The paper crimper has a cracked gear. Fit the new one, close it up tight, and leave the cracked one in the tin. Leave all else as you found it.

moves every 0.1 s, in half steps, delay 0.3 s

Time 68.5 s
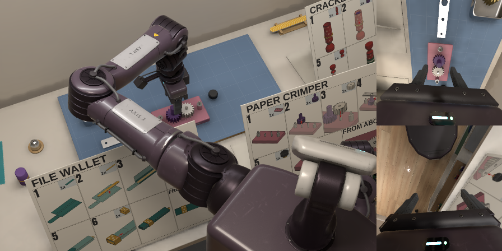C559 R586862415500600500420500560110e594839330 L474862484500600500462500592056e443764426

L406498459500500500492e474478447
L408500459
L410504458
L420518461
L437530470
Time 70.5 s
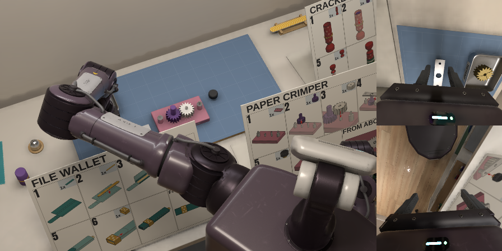C559 R586862415500600500420500560110e594839330 L436878468500600500462500592044e436757412

L500524500
L500516500502500499476
L501508497
L501502497
hold
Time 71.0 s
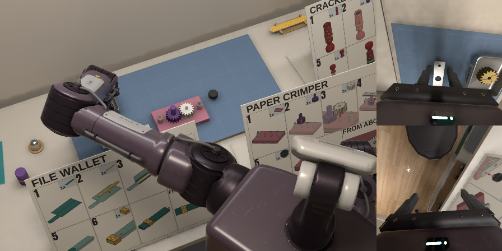C559 R586862415500600500420500560110e594839330 L436883468500600500462500592027e437759415

hold
L501482497
L503458495
L502432493e486484465
L503418495
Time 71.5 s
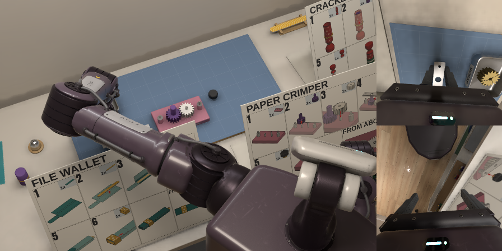C559 R586862415500600500420500560110e594839330 L437882468500600501462500592026e437758414

L506424498
L511438503
L531458511
L550476517
L570488527
